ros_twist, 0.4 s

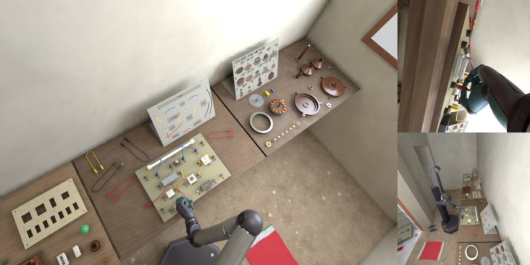R 484 -78 52, 73 -52 -43, 61 79 6, 0, tips 17 36 106, 19 56 108, 6 45 63, -10 43 56, -22 42 51. Base. Camera 355 14 1323, 35 -20 -91, -31 -95 9

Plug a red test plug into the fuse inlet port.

twist: {linear: {x: -0.001, y: 0.001, z: -0.008}, angular: {x: 0.00, y: 0.00, z: 0.00}}
gripper: {position: 0.000}
thumb: {thumb_x: 0.000, thumb_y: 0.000, thumb_z: 0.000}
index: {index_x: 0.000, index_y: 0.000, index_z: 0.000}
middle: {middle_x: 0.000, middle_y: 0.000, middle_z: 0.000}
ring: {ring_x: 0.000, ring_y: 0.000, ring_z: 0.000}
little: {little_x: 0.000, little_y: 0.000, little_z: 0.000}
cmd_vel: {linear: {x: 0.000, y: 0.000}, angular: {z: 0.000}}
